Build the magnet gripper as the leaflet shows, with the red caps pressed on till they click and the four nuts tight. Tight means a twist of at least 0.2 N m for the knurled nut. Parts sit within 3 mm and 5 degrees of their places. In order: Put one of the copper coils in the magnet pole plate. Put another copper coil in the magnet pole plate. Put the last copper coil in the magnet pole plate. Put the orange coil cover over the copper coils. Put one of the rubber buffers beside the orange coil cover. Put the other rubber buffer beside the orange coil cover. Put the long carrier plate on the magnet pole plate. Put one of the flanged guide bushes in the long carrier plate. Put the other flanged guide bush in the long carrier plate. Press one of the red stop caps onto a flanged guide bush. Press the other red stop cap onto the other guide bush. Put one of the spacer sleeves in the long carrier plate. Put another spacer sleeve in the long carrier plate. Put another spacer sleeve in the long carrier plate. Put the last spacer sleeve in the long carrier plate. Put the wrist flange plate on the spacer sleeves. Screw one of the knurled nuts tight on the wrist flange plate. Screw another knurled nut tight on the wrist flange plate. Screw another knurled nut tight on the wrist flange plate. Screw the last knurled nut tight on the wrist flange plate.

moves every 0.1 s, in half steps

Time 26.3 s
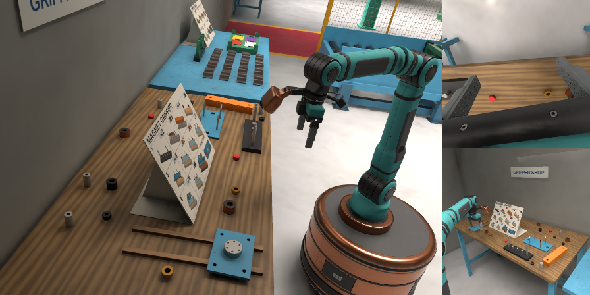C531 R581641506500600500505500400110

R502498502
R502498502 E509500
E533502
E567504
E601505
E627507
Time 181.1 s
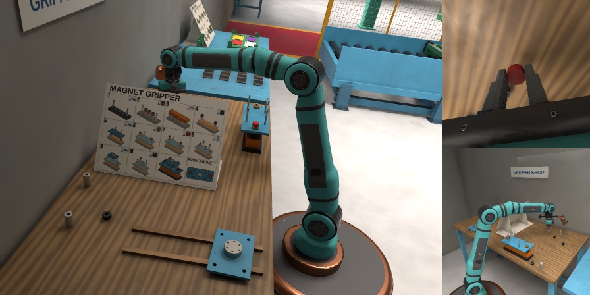C531 R462677610500600500411500454025

R636452521500460500500
R637452521500460500500
R637452518501460498500
R636452519501460498500
R636452520501460498500
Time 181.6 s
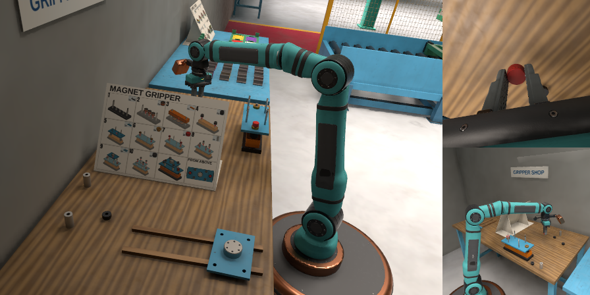C531 R489668614500600500428500431025

R635452520500460500500
R637454517500460500500
R638454512502460499500
R639454503502460499500
R636452494502460499500
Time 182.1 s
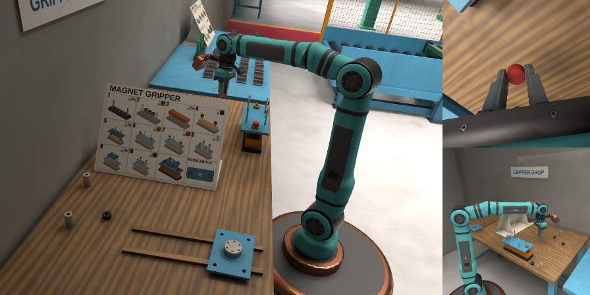C531 R517659617500600500451500413025

R635450484500460500500
R635450476500460500500
R634450472499462498500
R628454470501464497500
R612460470501468497500
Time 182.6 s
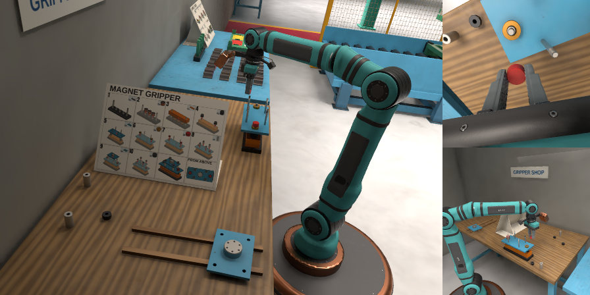C531 R544649613500600500476500403025

R586476475499476498500
R553498482500484500500
R527512491
R512512496
hold
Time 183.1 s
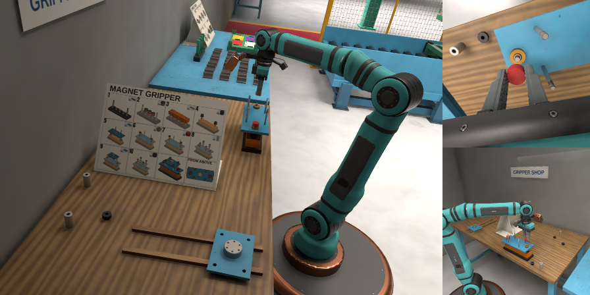C531 R553649610500600500486500401025

hold
hold
hold
hold
R502498500
R500500500
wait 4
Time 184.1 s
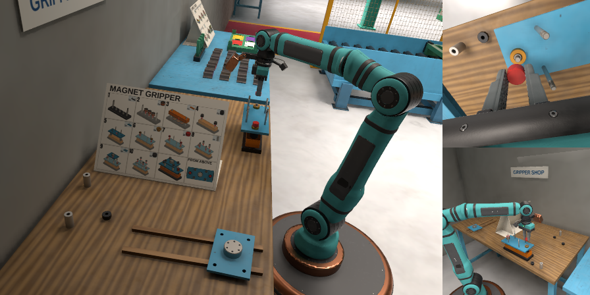C531 R553650610500600500486500401025

R503518495
R505538493
R505550493
R503550495
R502542498
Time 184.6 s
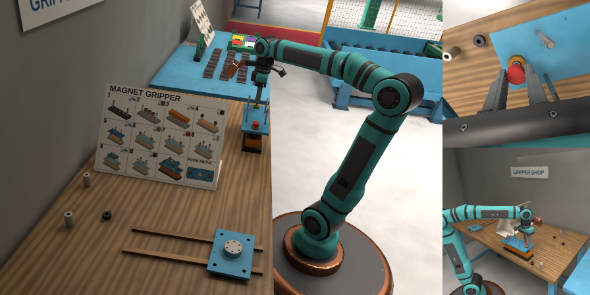C531 R553657610500600500486500401025

R502534498
R502528500
R502522500
R502516500
hold
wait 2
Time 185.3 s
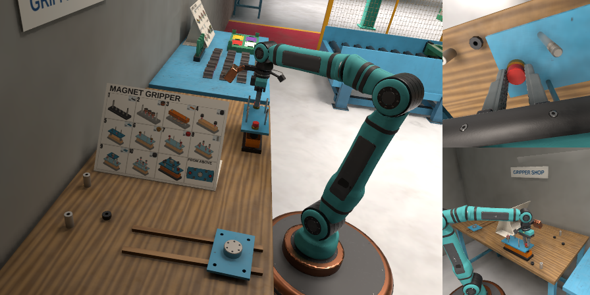C531 R553662609500600500486500401025

R502502500
R502492500
R502490500
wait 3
R502498498
hold
R502504498
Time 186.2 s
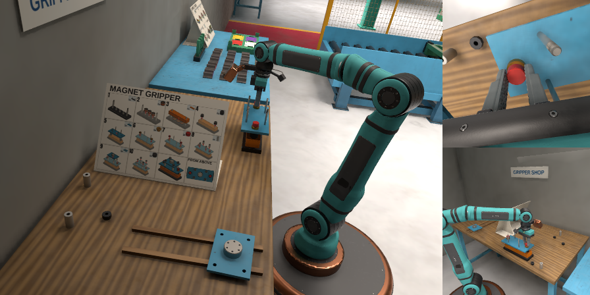C531 R553661609500600500486500401025

hold
hold
R502498500
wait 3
R502498498500500500517
hold
hold
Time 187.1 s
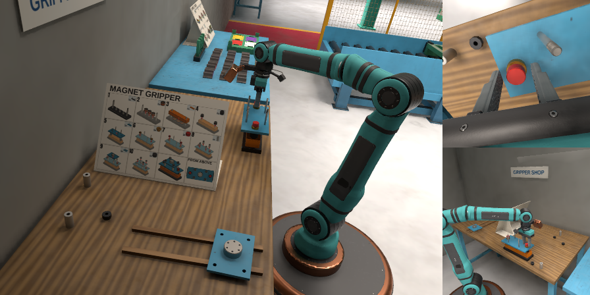C531 R553661609500600500486500401042

hold
R502496500
R504482499
R505466503
R509454519
R516450538
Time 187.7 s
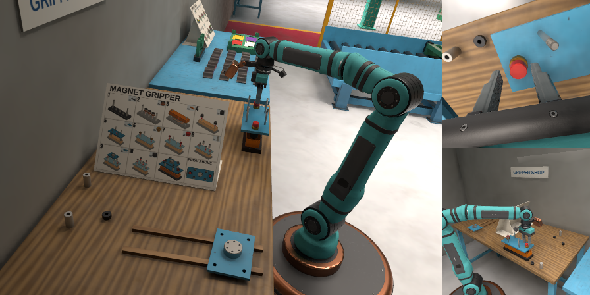C531 R554656611500600500486500401042

R524454565
R531458588
R535480604
R539504612
R538536610
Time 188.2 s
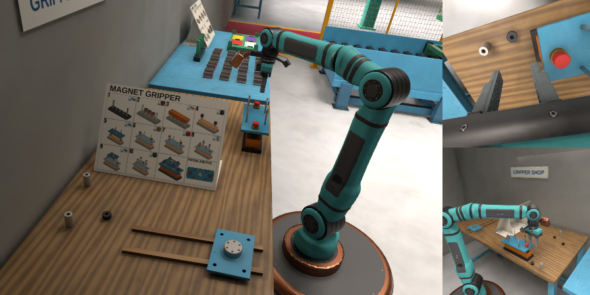C531 R560652630499600500486500401042

R537560602
R531578584
R523588563
R514584538
R509572519
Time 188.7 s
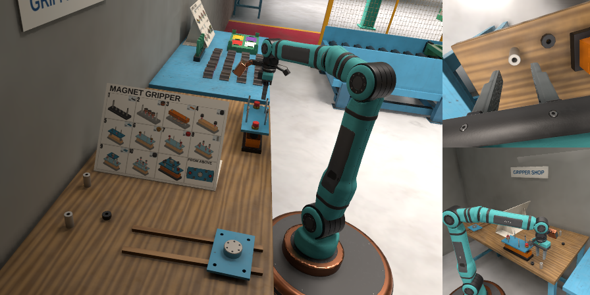C531 R564668645500600500485500401042

R505544505
R502522500
hold
R502500500
hold
hold
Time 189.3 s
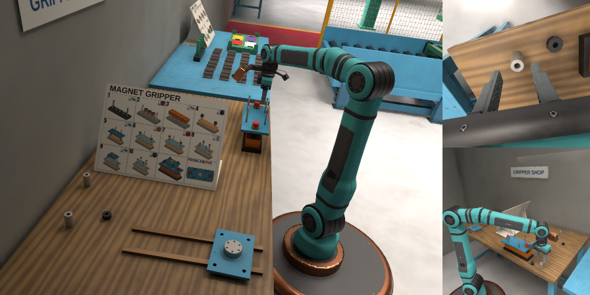C531 R565672645500600500486500401042

R502522498
R500544498
R500564498
R500568498
R502556498
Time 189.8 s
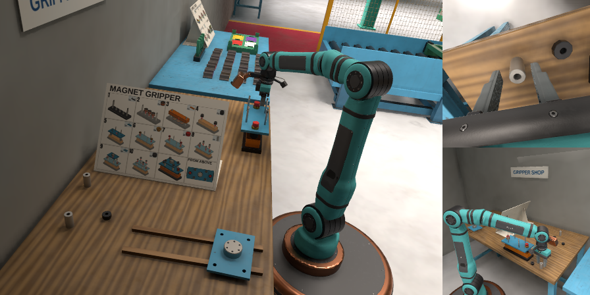C531 R564683645500600500486500401042

R502542498
R502522498
R502510498
hold
hold
hold
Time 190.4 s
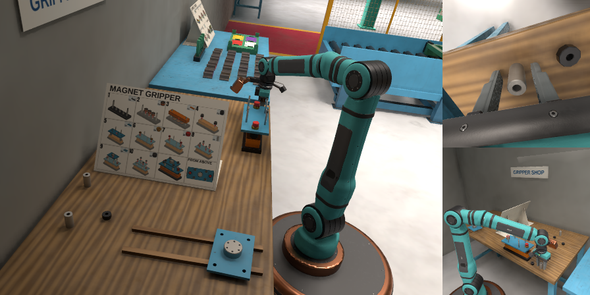C531 R564687645500600500486500401042

R502496498500500500460
R502496498500500500460
R502498498500500500467
hold
R502486498
R501468496
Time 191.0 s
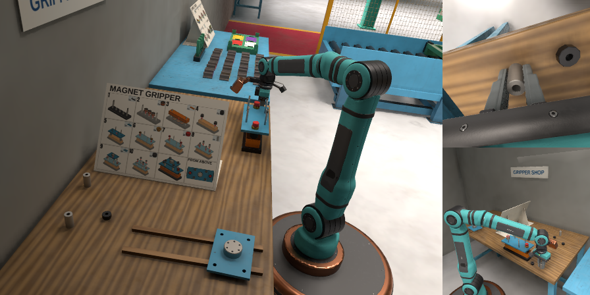C531 R564687645500600500486500401020

R502440486
R502414469
R501394449500498500500
R500382431
R498382415
